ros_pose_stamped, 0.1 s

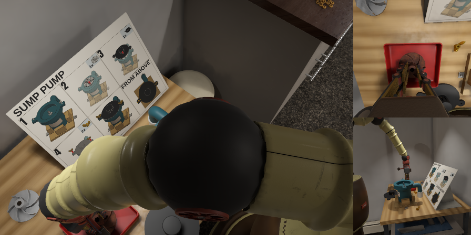R 437 444 55, 0 -1 -100, 26 -97 1, 24. Camera 208 336 942, 36 -25 -90, -59 -81 -1
pose: {position: {x: 0.4368, y: 0.4437, z: 0.0546}, orientation: {x: 0.992, y: 0.129, z: -0.002, w: 0.003}}
gripper: {position: 0.0235}

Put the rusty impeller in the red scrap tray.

pose: {position: {x: 0.4368, y: 0.4422, z: 0.0451}, orientation: {x: 0.992, y: 0.130, z: 0.000, w: 0.002}}
gripper: {position: 0.0103}
